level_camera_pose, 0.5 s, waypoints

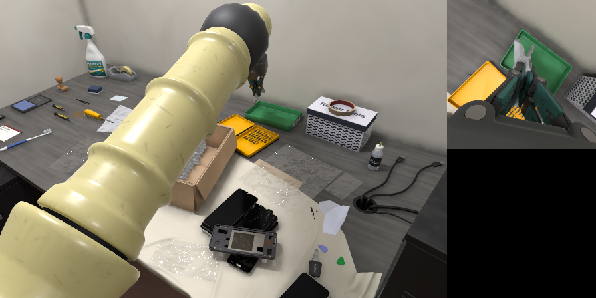R 100 519 1054, 12 94 33, 96 -2 -29, 3. Camera 667, -3 60 80, 100 5 0
R525630514512594533596498471003

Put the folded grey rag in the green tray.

R539649515514591538598481508001
